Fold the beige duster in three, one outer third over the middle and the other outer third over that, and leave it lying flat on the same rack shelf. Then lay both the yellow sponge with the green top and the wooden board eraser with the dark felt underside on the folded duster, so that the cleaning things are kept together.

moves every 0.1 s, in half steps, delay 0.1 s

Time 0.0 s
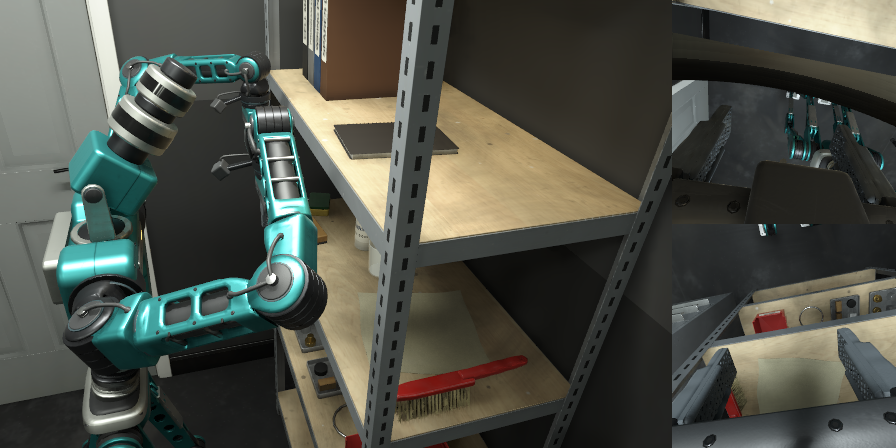C531 R476632453500600500470500596094e487611389 L456633544500600500530500405094e387593564

hold
R500506500 L500506500
R500518500e500518500 L500518500e500518500
R500534500e500534500 L500534500e500536500
R500546500e500544500 L500546500e500544500
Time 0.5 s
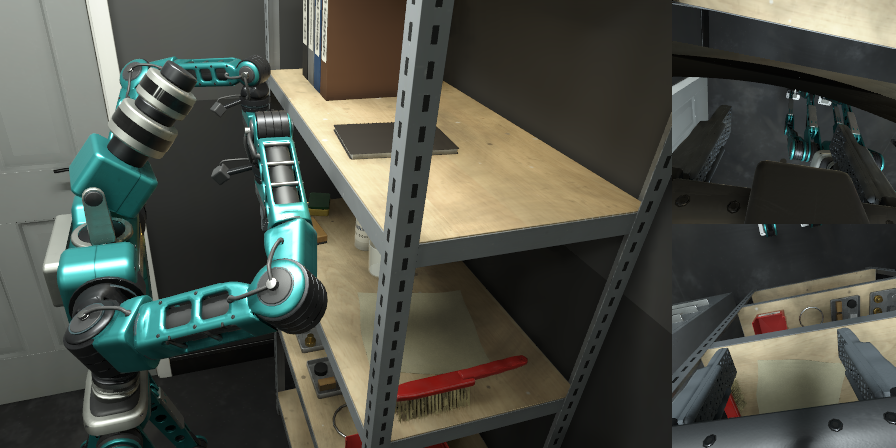C531 R476637453500600500470500595094e487615389 L456638544500600500530500405094e387597564

R500552500e501548498 L500552500e499544502
R502546499e502544499 L500546500e499542502
R500538500e500538500 L500538500e500540500
R500536500e498538501 L500536500e500540500
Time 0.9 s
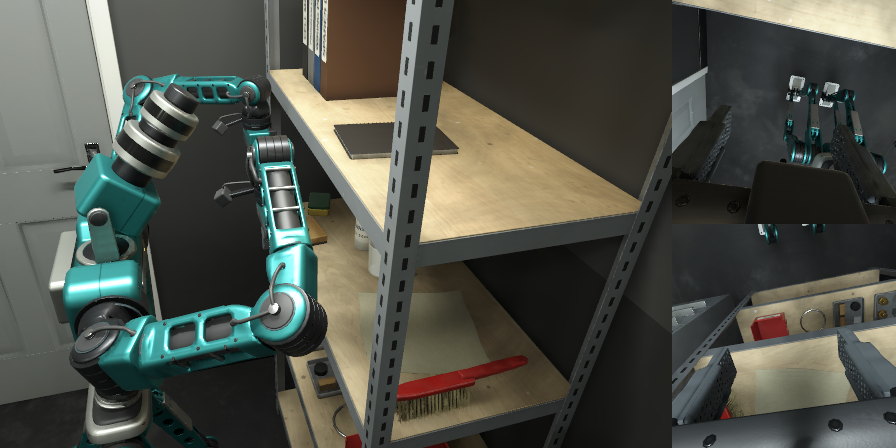C531 R476647453500600500470500595094e488625388 L456648544500600500530500405094e387607565

R500530500e499534502 L500530500e501536498
R500514500e497520503 Le501522496
L500502500
hold
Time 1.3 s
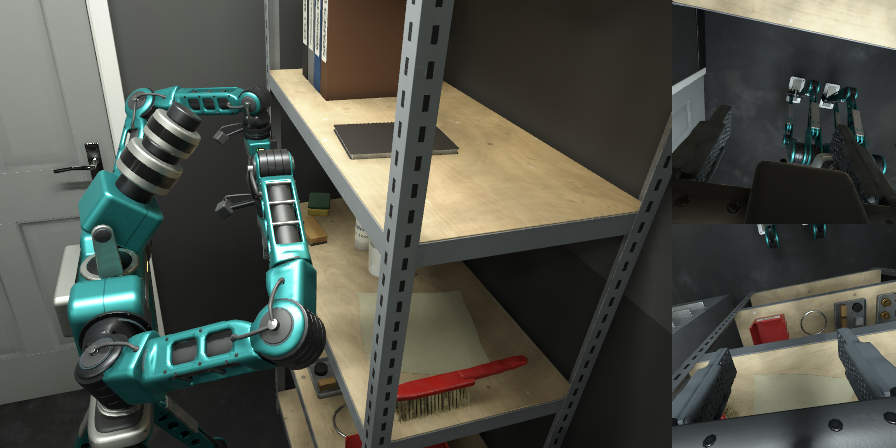C531 R476651453500600500470500596094e487630389 L456652544500600500530500405094e387612564

hold
hold
R509530508499514502500e497496490 L494512500491496490497
R515558514498530507496e495494485 L489520499482492480494
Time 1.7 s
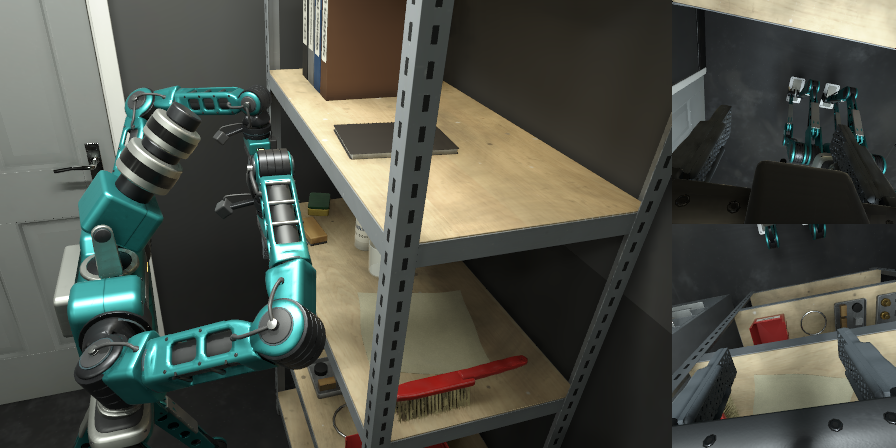C531 R477654454499600500474500597094e487629388 L455653544503600497531497405093e385614566

R513564517496536507500e494490485 L488522502479492477500
R512558513498536507494e498496492 L489520499479492477500
R512552511498534507500e504510499 L491520497477492478500
R512550511498534507500e507516504 L491520497477492478495
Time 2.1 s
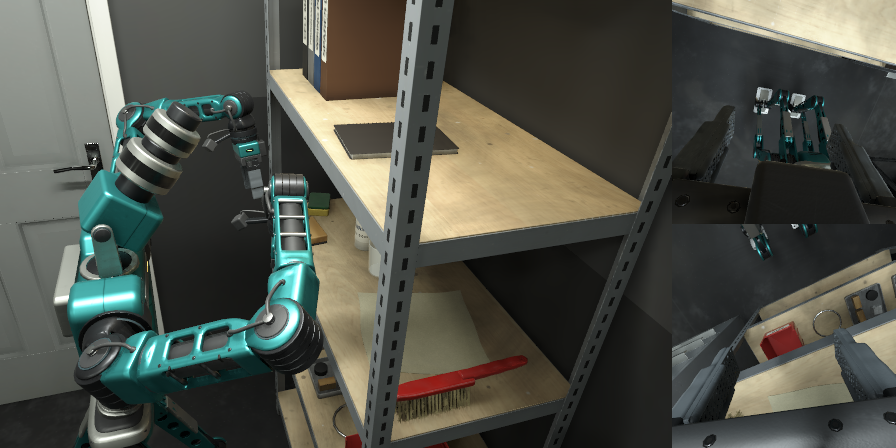C531 R479667457493600498502502600088e487629386 L453657543521596481535474410088e374628573

R510544514496534507500e508516506 L495520497477494478500
R508538512496534507495e507512508 L498516494477494478497
R510532514497536505500 L500516492477494478500
R512528511497536505500 L503514491477496478497
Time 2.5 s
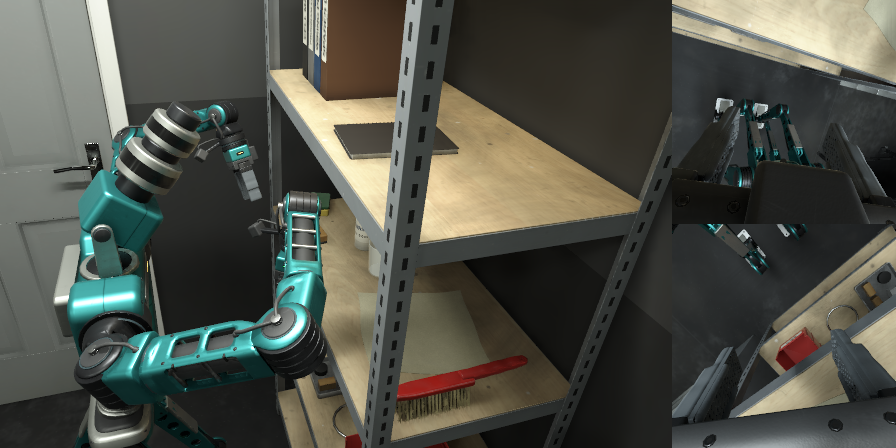C531 R482676460487599498529505596083e488632388 L452661542539586466532453418080e367647578

R512526511498534507500 L508514491477498478500
R514524511498534507495 L510512491475498478497
R516522512499534504500 L513510488475498480500
R518518511499534504497 L517508487475498480497
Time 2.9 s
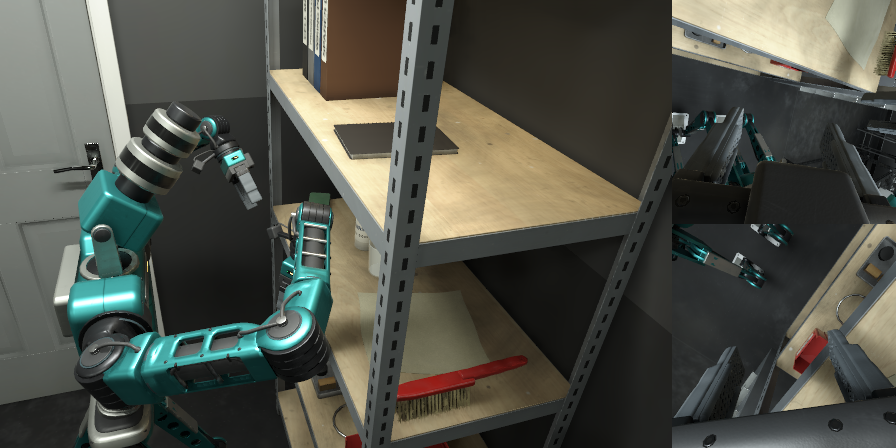C531 R485681462482598501553509585078e489635389 L455664540552570452524433430074e365665578

R519516509501536504500 L522504483475498478500
R521518508503536503500 L526502482475500478497
R524518510505534503500 L530500481475502480500
R528518510505534503495 L535496479473500481496
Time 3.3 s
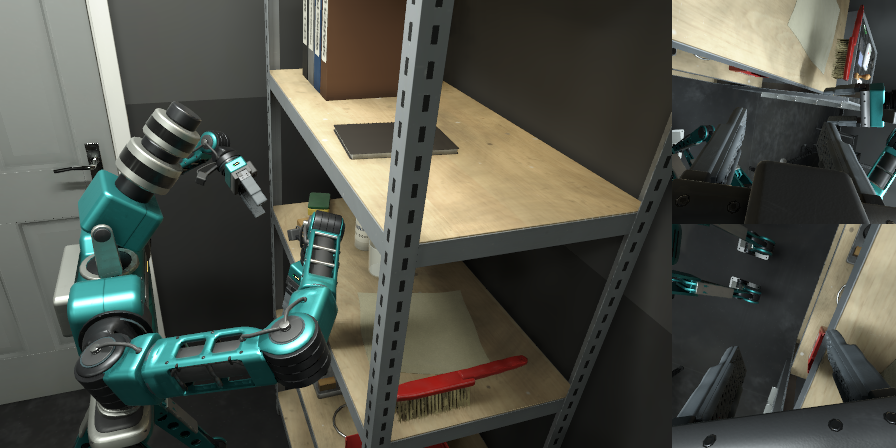C531 R489685465481598508574509567075e490637387 L460665536562550440512418445068e364676576

R530516510504536501500e500502492 L541490475473500481500
R530516510504536499497e497500490 L543486470473502481495e505492503
R532514509506534498500e499504490 L547480467475502480500
R534514509506532498497e500504492 L552476466475500480494
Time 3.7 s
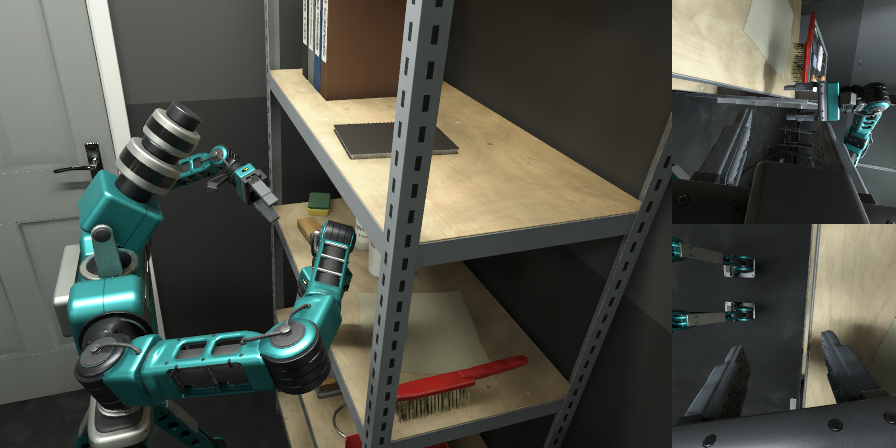C531 R496689467484597516589507545067e490638386 L470662529567527431499407462059e366674577

R529512508506526498500 L548480471481498485500e526468511
R523508506504520499500 L538486480488498489500e535504506
R518506505502516499500 L534488481493500490500e542538502
R519506507503516497500 L534492480493500492500e551550497
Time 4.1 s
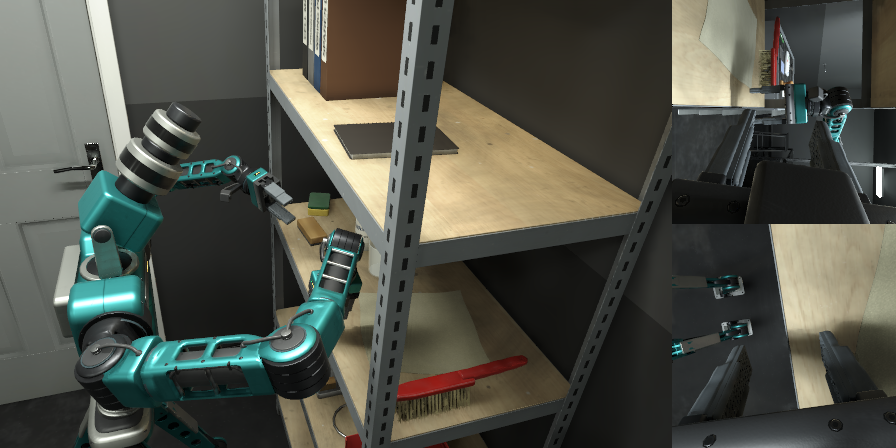C531 R502691468488597521595506529064e490639385 L479658524569513429490404473053e373674579

R526510509503520497497 L544494474496500493495e569560492
R537512512505528496507 L565496466502502493500e597556488
R544514516507532496497 L582502459511502497496e611532486
R549514517507534494500 L583510456520500503500
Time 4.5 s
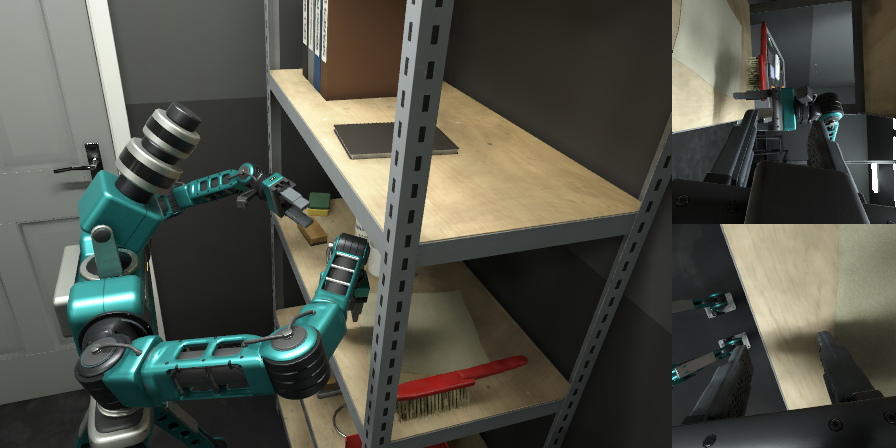C531 R510693471495596527600502509061e490639386 L493658516569511428485405471044e393685576

R549514519506534492494 L574514461525498507496
R551512522508534491500 L566520470529498508500
R554508526510534491497 L558524477531498507500
R556504527510532491500 L551526481533496507500
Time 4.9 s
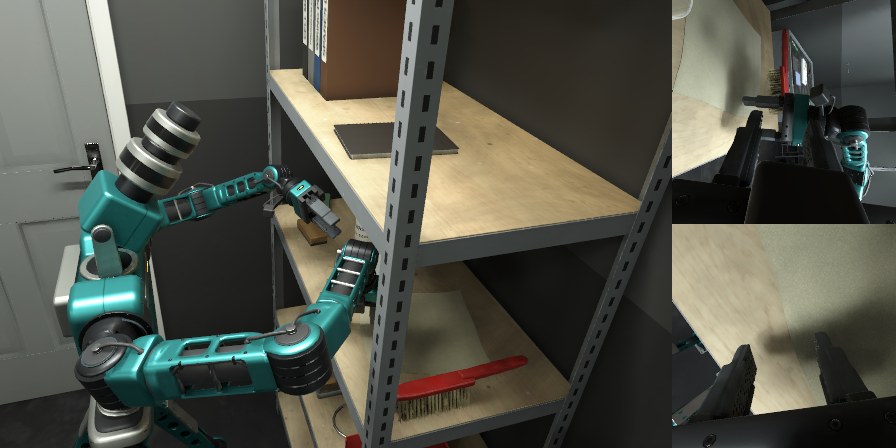C531 R522696475509594532598496483052e491640389 L508661508568530433490413452040e413682572

R557500531510532491496 L542528486533494507495
R558498533511532488500 L536530489531496505500
R559498537511532486496 L533532492533496505497
R562498540512532486500 L529534493533496505500
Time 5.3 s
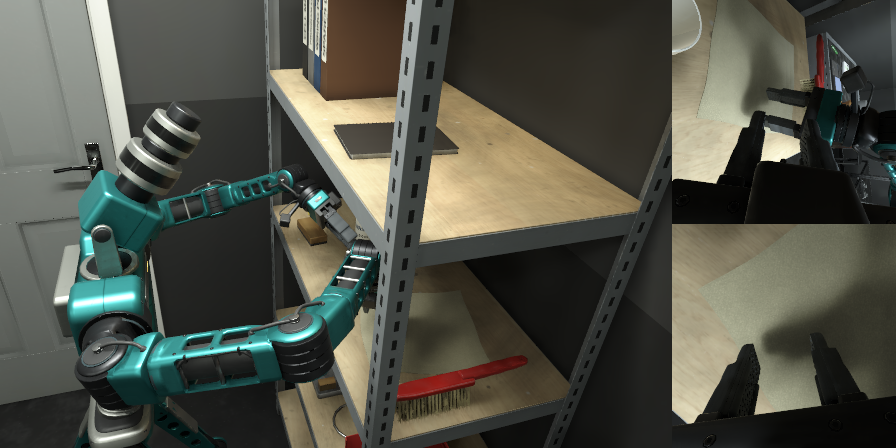C531 R535696483525590535590491458044e492641396 L517668505568548445495428431032e423676568

R564500541514530485496 L524536497532496503500
R567502543516528485500 L522538498532498501500
R566502545518526484496 L520538498534500500495
R564502548518526482500 L519538501534500500500
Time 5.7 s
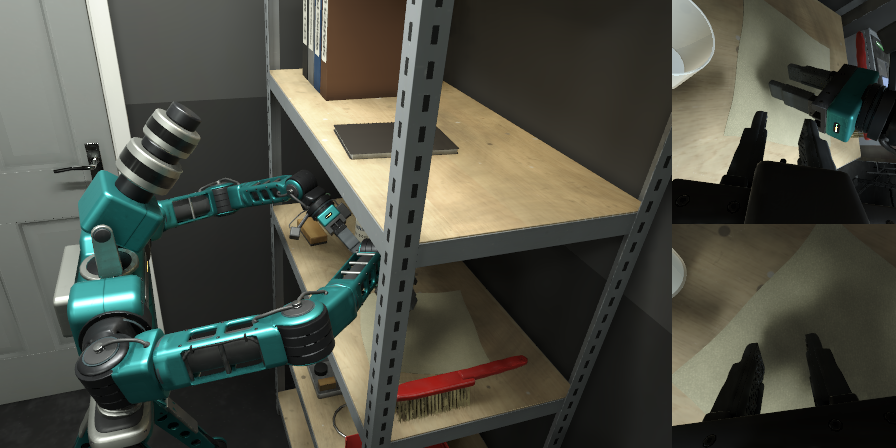C531 R549696492542582538578488438036e492644407 L522676504568561460497448415027e430673565

R565500551520524482496 L516540504533500499500
R562500554523520480500 L514542504532502497500
R562498553525518478495 L513544502532502497496
R560496549525514478500 L513544502532504497500
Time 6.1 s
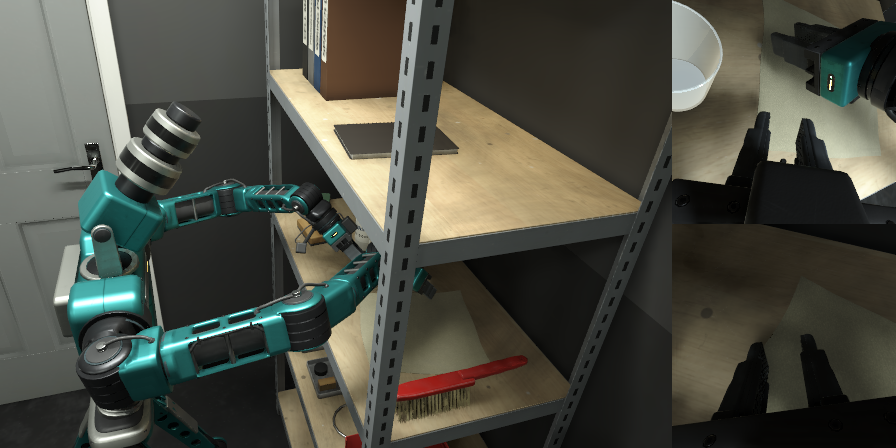C531 R564696504560568542565489424027e490650420 L526686505569568476495471404023e433673562

R559496543527512477496 L513544502532506497500
R554498534526512476500 L513546502532506495500
R538498524519508480500 L509534502524504495500
R518496511 L502516499
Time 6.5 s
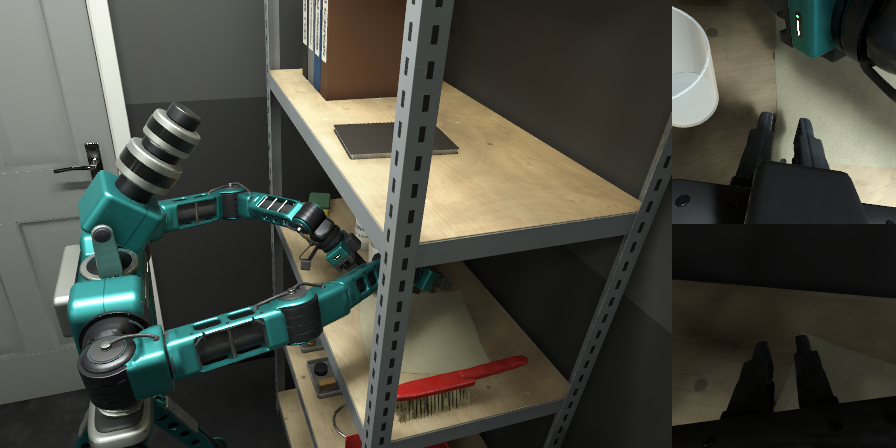C531 R575695511573550547557494418023e486658431 L528695505571569488490493401023e436673559

L499502498502500499503
R500500500502500499500
L500500500
L501500502500500500494
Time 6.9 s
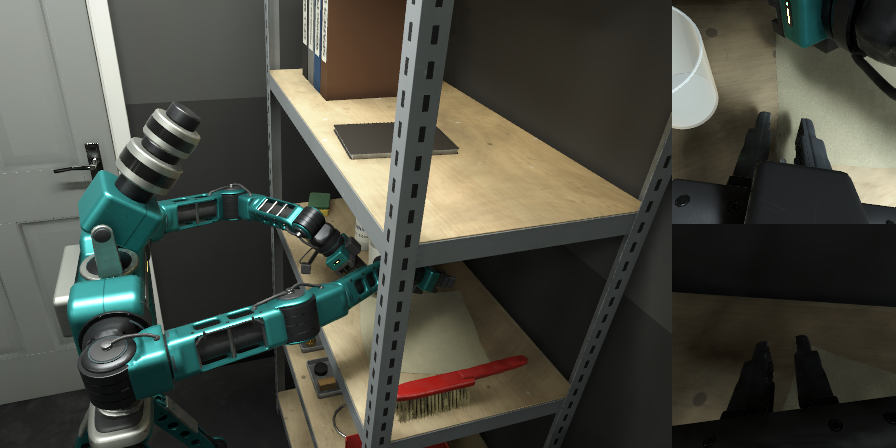C531 R575695512574548547557494418023e486659431 L528696505571569489490494401026e436674559

hold
L500500500
hold
hold
R502516493 L496516499
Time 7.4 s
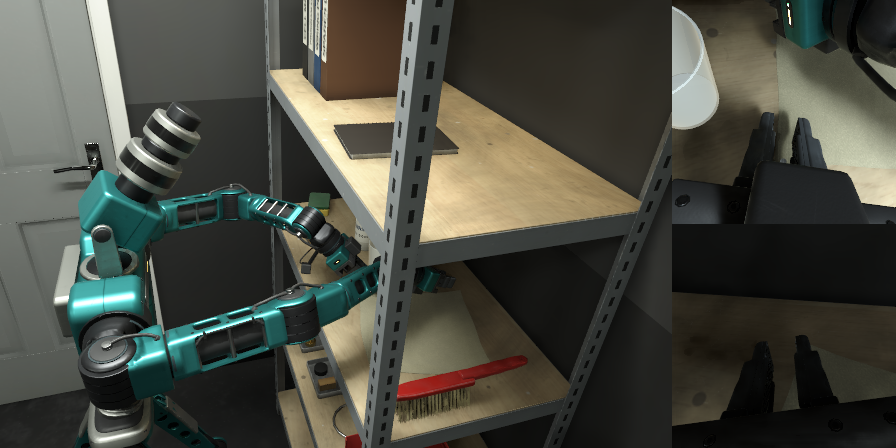C531 R575695511574548547557494418023e486659431 L528696505571569489490494401020e436673559

R504532486 L491532498
R505530488 L494530500
R503518495500500500488 L498518499500500500490
R503508495 L499508496
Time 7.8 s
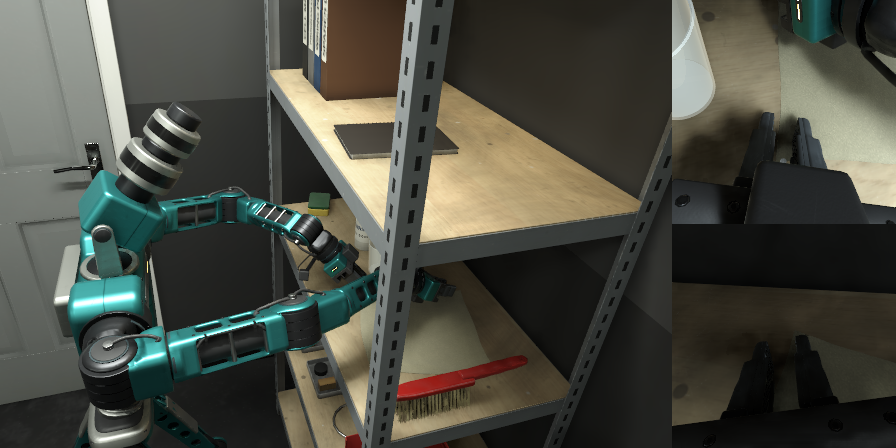C531 R576700510574548548557494418023e487661430 L527701505572569489490494401020e434676560

R505508490498500501477 L500506492501500502480
R512506484 L498506488
R509506489 L500506485
hold
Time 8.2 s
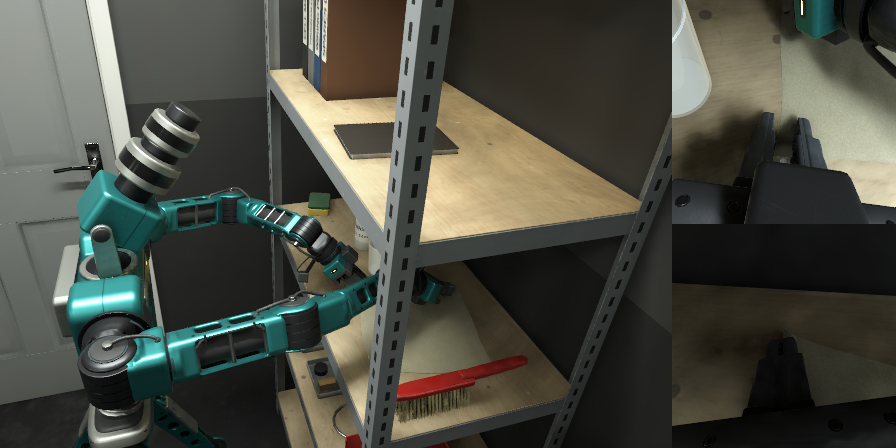C531 R577700508574548548557494418001e487661429 L527701503572569490491495401018e435676559

hold
hold
L498506501
hold
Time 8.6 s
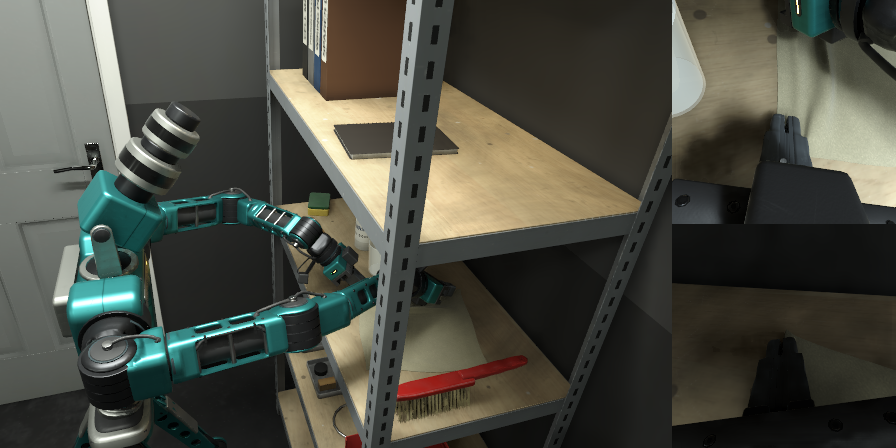C531 R577700508574548548557494418001e487661428 L527701503572569489490494401002e435676559

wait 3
R503492489504502505500 L500492494504500501500
R503476480507506508500e510470476 L502476485511500501500
R504458472505512509500 L502458472508500500500
R502452464500518508500 L500450465504500499500
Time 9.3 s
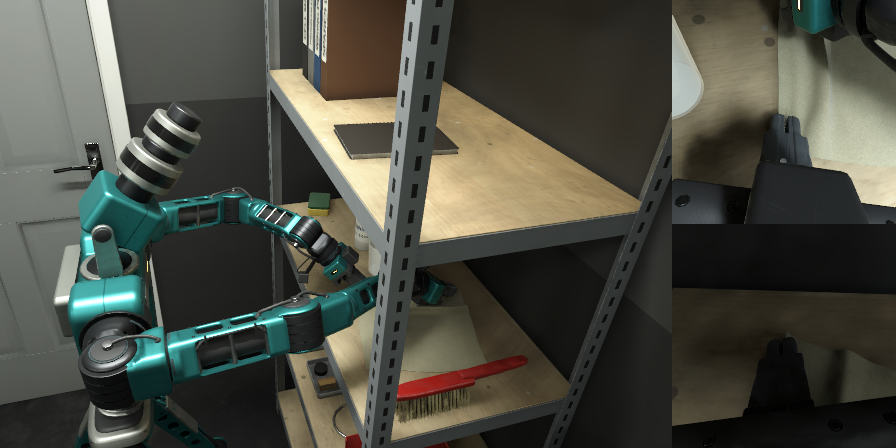C531 R578697505573550547554499416001e489656424 L527697500572569492490499400002e439673556

R501454456497524509500 L500454458501502498500
R499462446495526510500 L498464451
R499482440495526510500 L498484444
R502506437495524510500 L501506439499500498500
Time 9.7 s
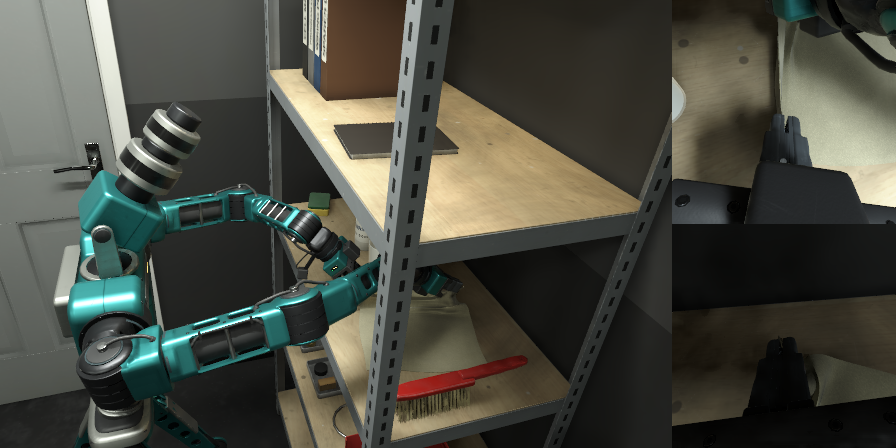C531 R577688494577556532539500408001e490647419 L527688490573568492490500401002e445669550

R503524439497520509500 L503524441
R504530443498516507500 L502532445
R504534444498514507500 L503534447499500498500
R505534448498514507500 L504532451
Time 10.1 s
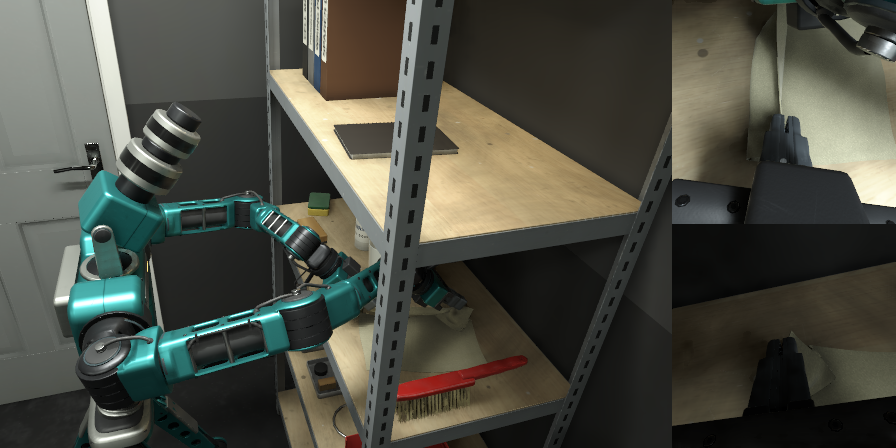C531 R578693481577561520525500403001e491646412 L527693477573568492490500401002e450672542

R504528457499512504500 L502526458
R503520468499508504500 L501518468
R501512483 L501510483
R501504496 L501504496
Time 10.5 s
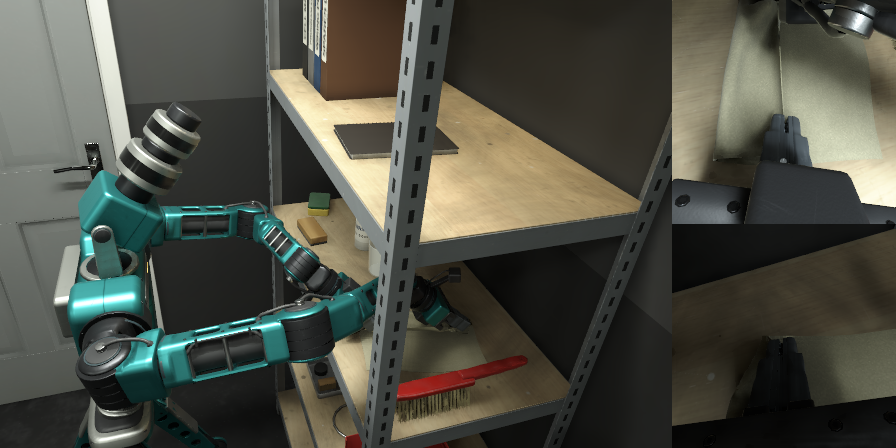C531 R579699472575564514518500402001e492647409 L528699469574567492490500401002e452674536

R500500500500502500500
hold
hold
R499486511512502498500 L499484511e496500507
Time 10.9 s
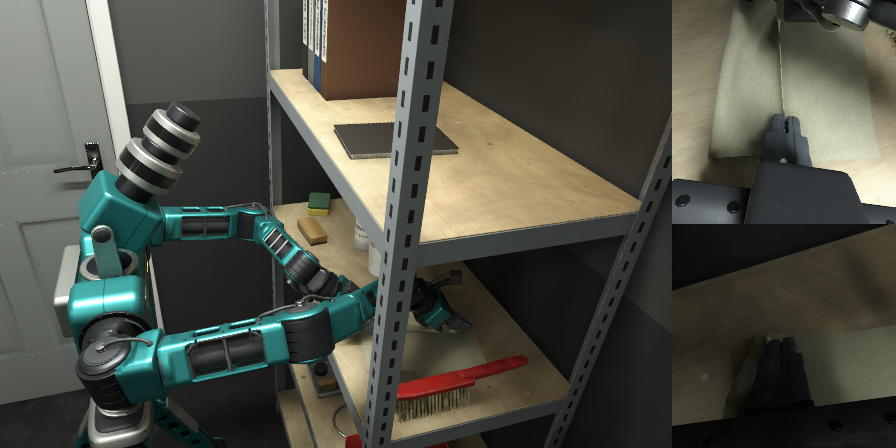C531 R579699472575564513517500401001e492647409 L528699469574567492490500401002e452674536

R498472521526504496500 L499470523
R497464524532504495500 L498466528
R498464528532506495500 L498466530
R497466530532506495500e500490500 L498466534
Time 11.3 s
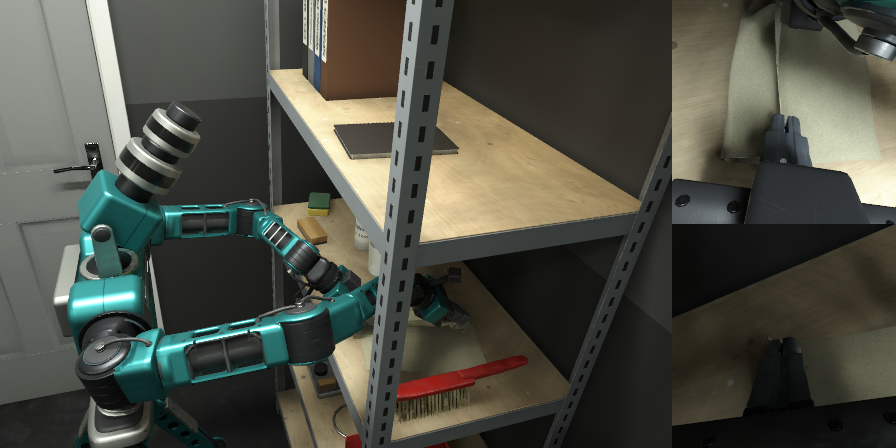C531 R578693476578559523514518403001e492646406 L528693473574567492490500401002e451671541

R496470537532506495500 L497470538501500502500
R496474541532506495500 L496474543
R497478545532506497500 L497478547
R496484543528506496500 L499482544
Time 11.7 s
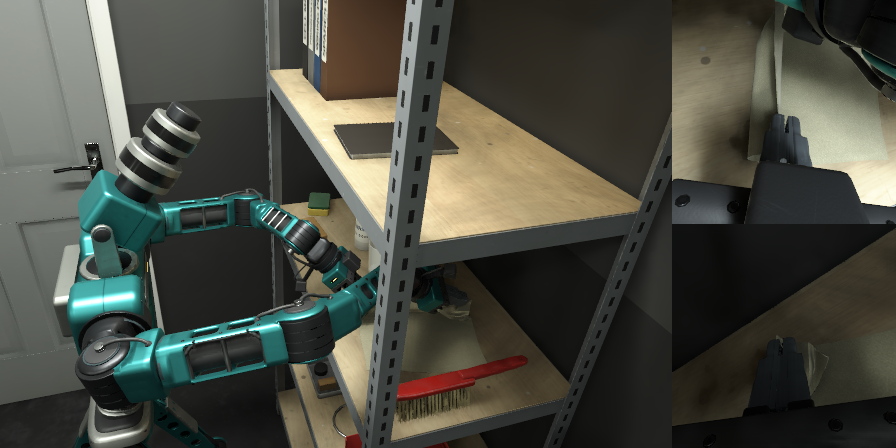C531 R578686485581549532511541409001e492646408 L527686483573568492490500401002e447668547

R496486537522504496500 L498486536501500502500
R499492519514502498500 L498492521
L500498506
R500500500
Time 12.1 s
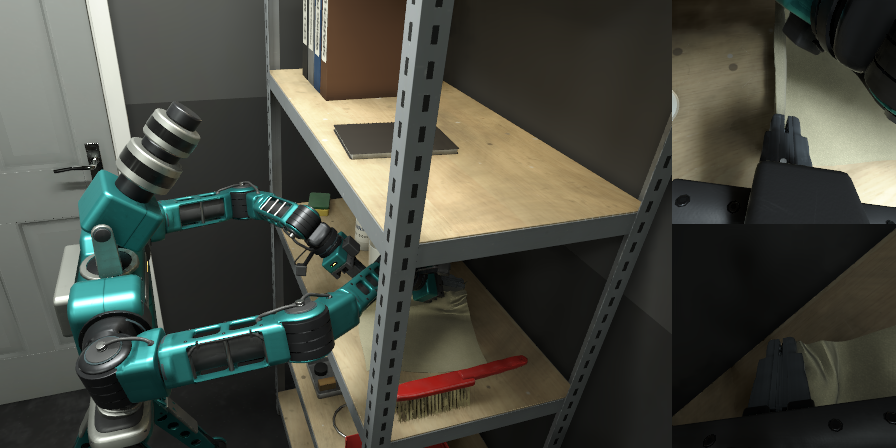C531 R577684491583542536509553416001e492648410 L527684489573568492490500401002e445667550

hold
hold
R500500500
R500500494499504498500 L500500494499500496500
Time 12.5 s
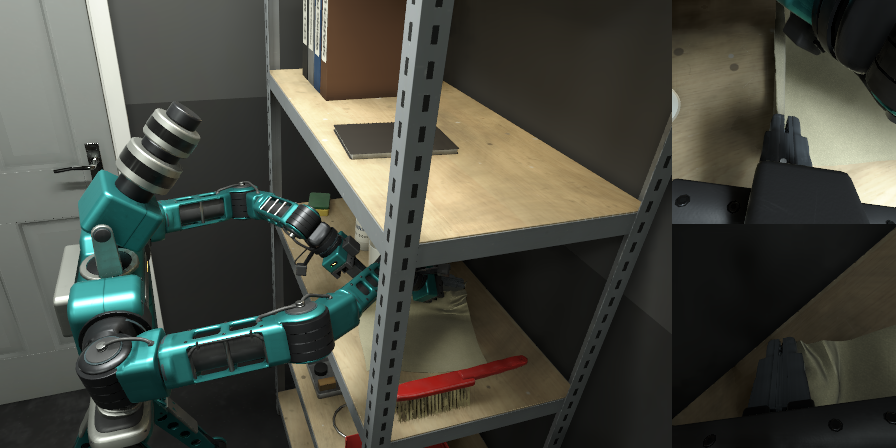C531 R577684491583542536509553416001e492648410 L527684489573568493490500401002e445667550

R501498477501514496500 L501500481499500490500
R501496462503522495500 L500500466500500485500
R502502458504528499500 L501504460499500484500
R502510458503530503500e499498504 L501512460497502484500
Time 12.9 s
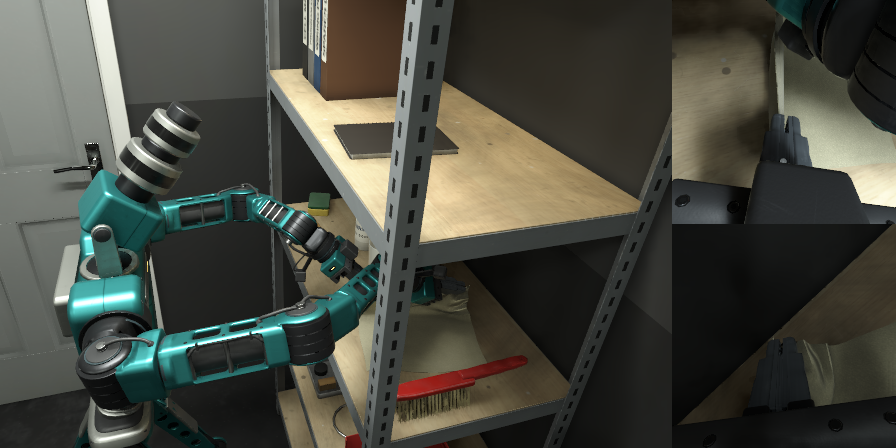C531 R577683485588539526501554416001e492648408 L527684484578562492490501401002e446669548

R501520460500530508500e497496511 L501518462498502488500
R501526462497528511500 L502522464499500490500
R502530466497524511500 L502528466
R502532470495520512500 L502534470499500496500
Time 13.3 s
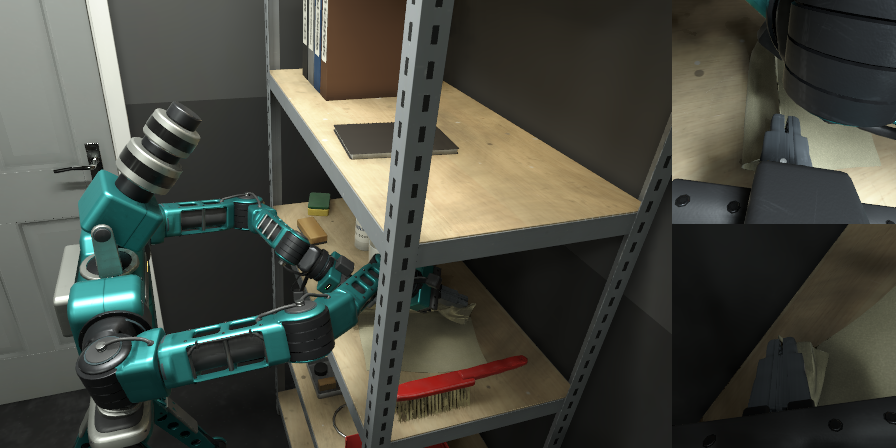C531 R577688476589545506479553418001e492649411 L527688475583555491489500401002e448674544

R502536472493516511500 L501534475499500496500
R501538477491514511500 L499536477
R501534483492510509500 L501532483e502526485
R502524491493506506500 L501526489
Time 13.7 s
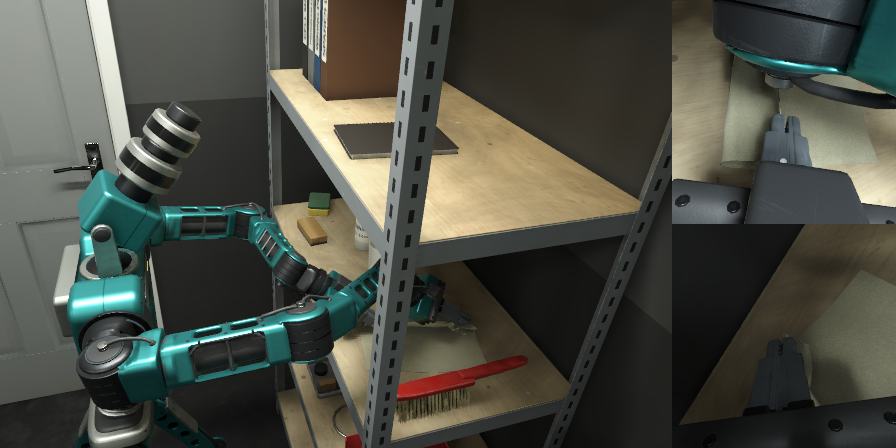C531 R578696471585552493465546419001e492652414 L527696470584553491489500401002e449679540

R500512494 L500512494
R499502498
hold
hold
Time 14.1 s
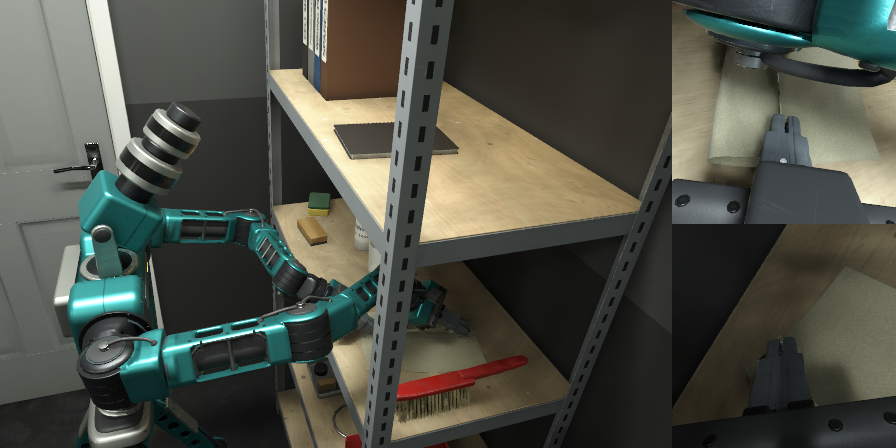C531 R578698470584554491463544418001e492653415 L528698469584553491489500401002e449680539

hold
R501500498500500500515 L499500498500500500514
R502498491498500501516 L500498492500500500516
R502486479494500502500 L503486480
R502472466491500505517 L503474470502500499507
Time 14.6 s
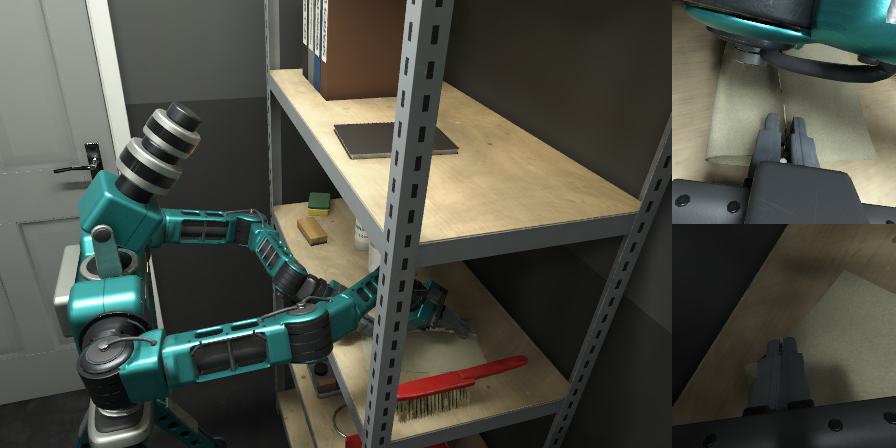C531 R578697467583554490463542417001e492652413 L528697467584553491489500401018e450679537

R504466457481498512500 L503466453503502503500
R507470452472496517520 L503466441504502507500
R516486441472492519500 L504482430507504510500
R521500429475488520510 L503500426508504512500
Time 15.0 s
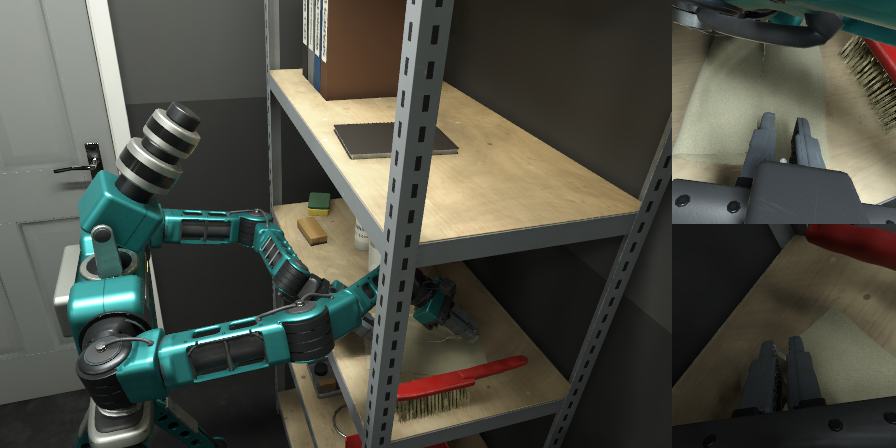C531 R580691456577561482462522410021e492647409 L528691454581558491487503401018e456673526

R520516434479488519500 L503514434507504510505
R514522450482492516500 L502520449504504507500
R507516473 L501514475501502504497
L500504492501500502500
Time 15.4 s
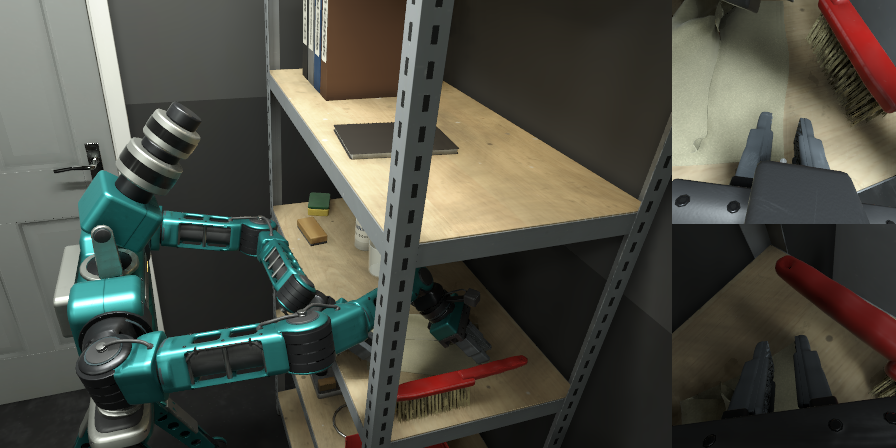C531 R583695445571567479466506406022e493648404 L529694443577563492485506401023e459671515

R500500500 L500500500
hold
R500500500 L501500502
hold
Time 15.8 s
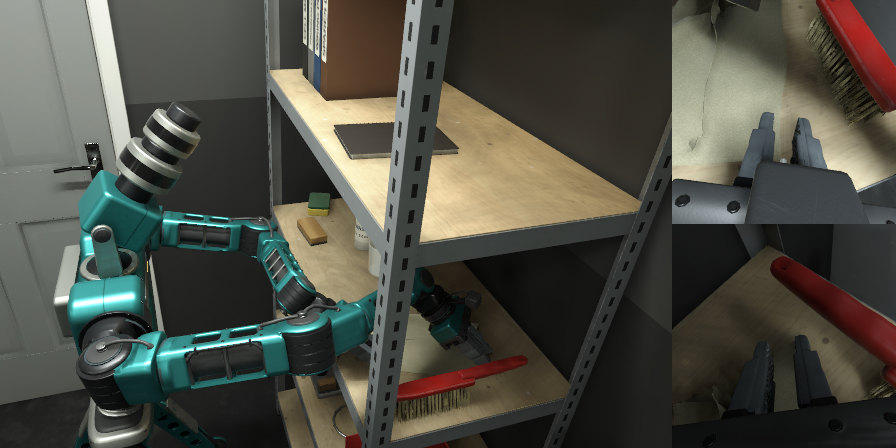C531 R583695445571567479466507406022e493648404 L529694443577563492485506401020e459671515

hold
L500500500
hold
R501502498 L500502500
R503514489497506497500 L500514500e498514499
R503526480496514493500 L502526501e496520501
R503526482497514490500 L502526501e498518499
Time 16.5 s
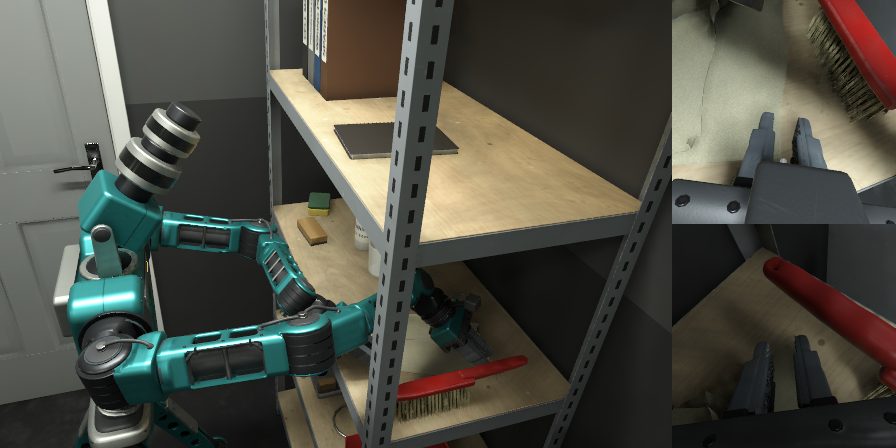C531 R583697443572564474461506408022e493650405 L529697443577563492485506401020e458674515

R504518484498510492500 L501520502e498510501
R500514492497506497500 L500516500e499498504
R499514498498502499494 L501514502500500500493e501494504
R502508506500500500500 L502506506
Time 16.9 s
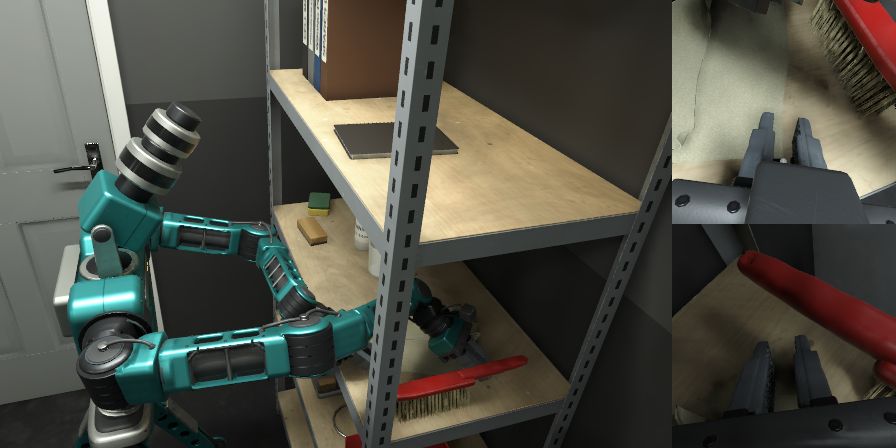C531 R584700441573561469457506410022e493652406 L529701443578562492485506401017e458674515

R505506509501500502485 L502506512501500502490
R508506512 L503506511
R505506511 L502506508501500502497
L502506508
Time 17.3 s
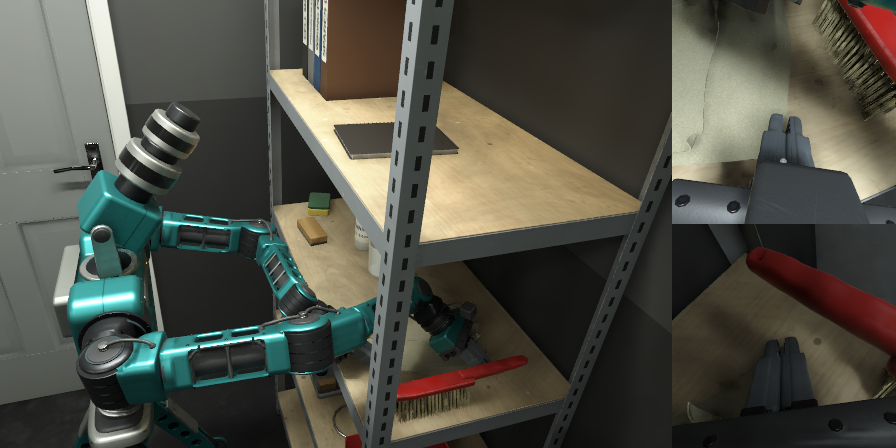C531 R585700443573561469457506410004e493653409 L529700445578563492485506401002e458674517

L501506504500500500505
L501506502
R502506501500500500495 L501506502501500502495
hold
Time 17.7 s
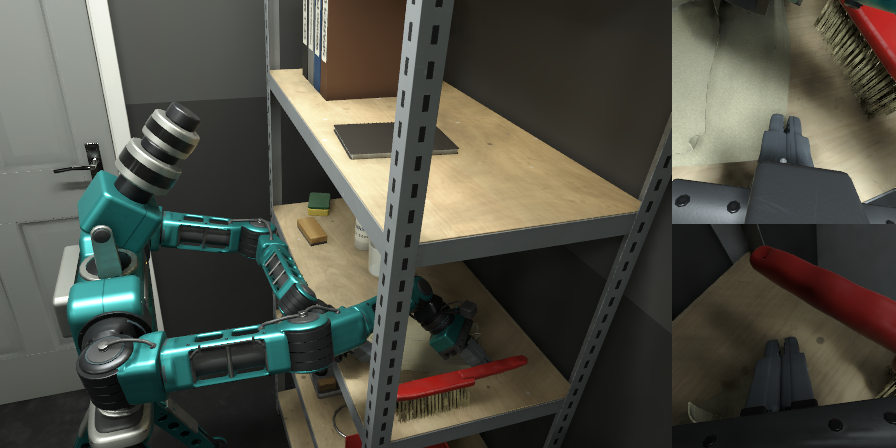C531 R585700443573561469457506410004e493653410 L529700445578562492485506401003e458674517

hold
hold
hold
hold
R500500500501500502507
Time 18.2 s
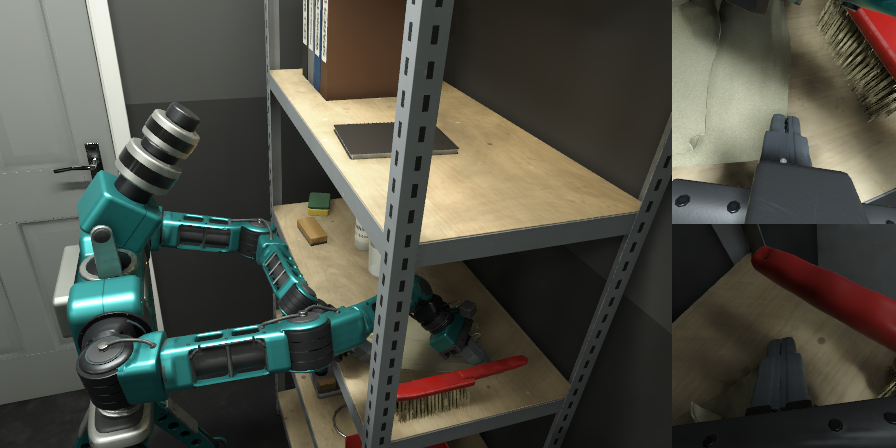C531 R585700443573561469457506410000e493653410 L530700446578562492485506401002e458674518

R500490500501500502516
R500482500
R498480501500500500519
R498486501
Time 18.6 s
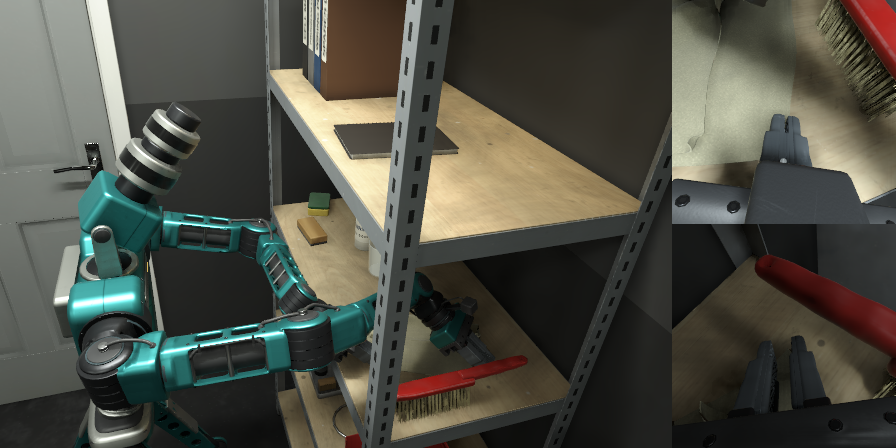C531 R584697443573561469457506410025e493652409 L530700446578562492485506401002e458674518

R498492501
R498496501
hold
hold
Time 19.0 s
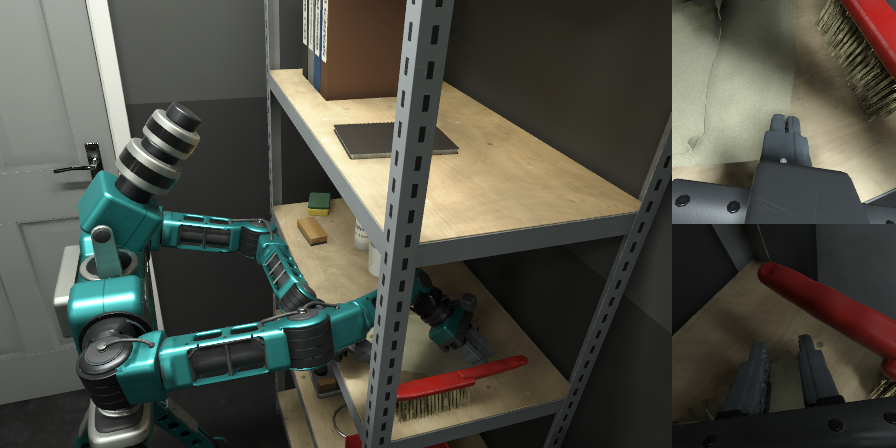C531 R584696443573561469457506410028e493651409 L530700446578562492485506401002e458674518

hold
R493516492498498499500
R485528486496496495500
R488526489 L500506500
R497518497499500498491
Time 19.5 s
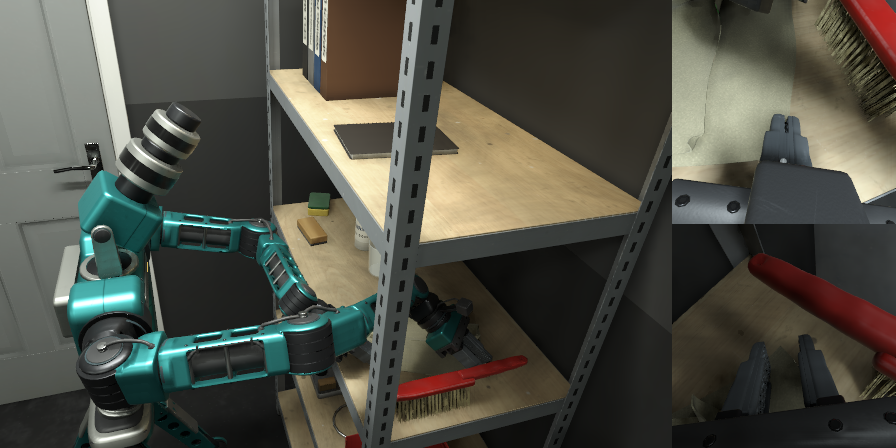C531 R582699441575559469458505409028e493651404 L530700446578562492485506401002e458674518

R503510503
R504508507501500502481
R505508511
R506508515500498500471
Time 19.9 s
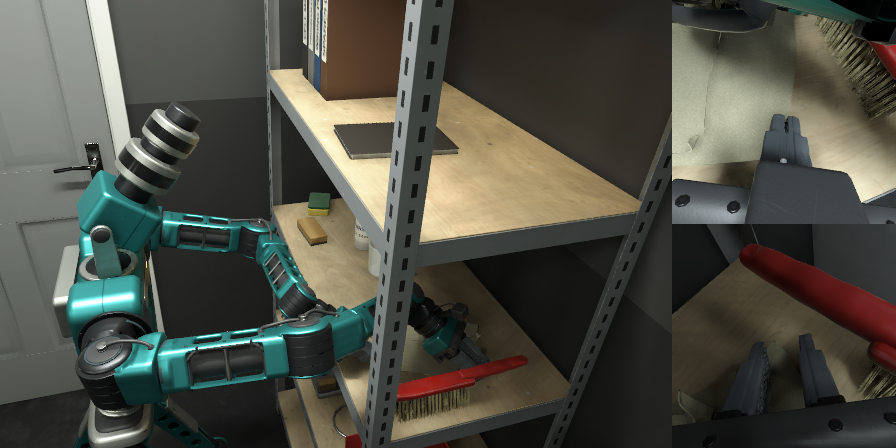C531 R582700442575558468458505410029e493652406 L529700446578562492485506401002e458674517

R507506517
R506506515
R504506507
hold
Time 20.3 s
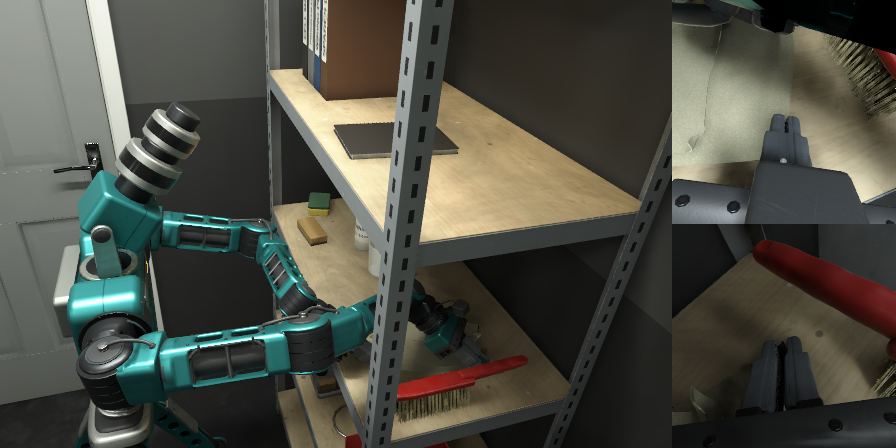C531 R583700444575558469458505409002e493653408 L529700446578562492485506401002e458674517

hold
hold
R501506504 L501504502
R503494511495496504500 L501492510494502502500
R502478520491492505500 L501476523489502499500
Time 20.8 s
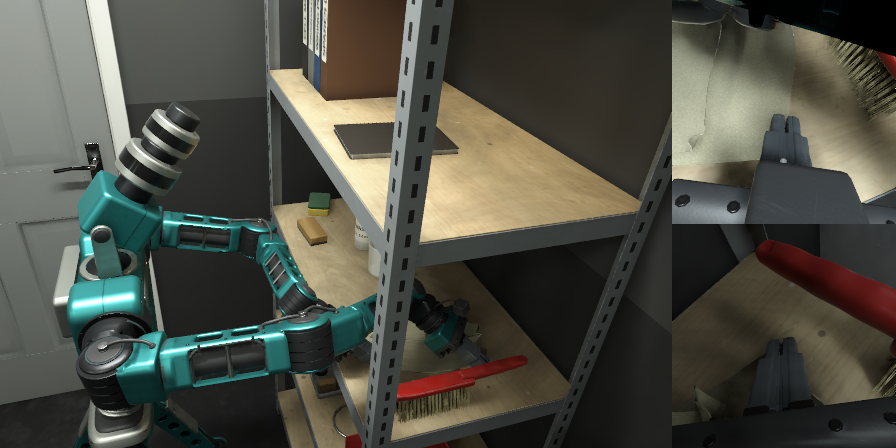C531 R583700445575558469460504409002e493653410 L530700447577563491485504401002e458674519

R500464529491484498500e496474507 L501460531491502497500
R501458533492476494500 L500454534494502495500
R502462535491472492500 L500460534496500495500
R501470537489468493500 L502468535496496499500
